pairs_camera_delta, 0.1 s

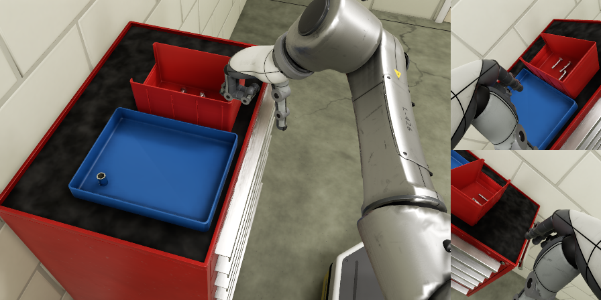R 252 -356 887, -2 62 79, -96 -23 15, 104, tips 9 -10 133, 25 112 135, 7 113 135, -11 113 131. L 48 -78 674, -2 61 79, 81 47 -34, 74, tips 9 10 133, 17 -113 134, 7 -47 80, -11 -43 71. Camera 724, 2 -62 -79

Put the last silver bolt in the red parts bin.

done
